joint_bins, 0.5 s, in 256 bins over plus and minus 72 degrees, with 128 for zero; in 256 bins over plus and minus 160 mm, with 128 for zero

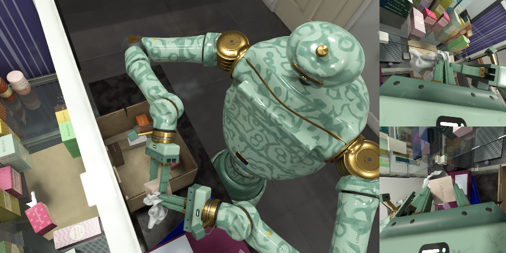R joints 78 51 -71 131 71 -66 -64, 477 -80 425, 58 57 -59, 1 -72 -69, 48. L joints 72 36 -71 118 62 -44 75, 493 -33 436, 46 -81 -36, -58 -58 57, 3. Torso joints 364. Base. Camera 633 102 1171, -40 -31 -86, -74 66 11

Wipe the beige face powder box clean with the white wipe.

127 128 129 128 129 128 133 90 123 131 130 139 121 122 137 12 128 128 128 128
